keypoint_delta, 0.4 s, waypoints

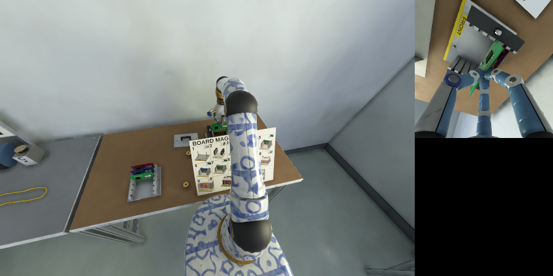R 82 598 651, 1 100 -1, -16 1 99, 0, tips 0 -8 147, 6 4 146, -5 4 146. Base. Camera 1595, 0 75 66, 100 0 0

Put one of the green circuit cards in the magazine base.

R501536501501499489498499511t500516490i481489486m520487485 B500500500
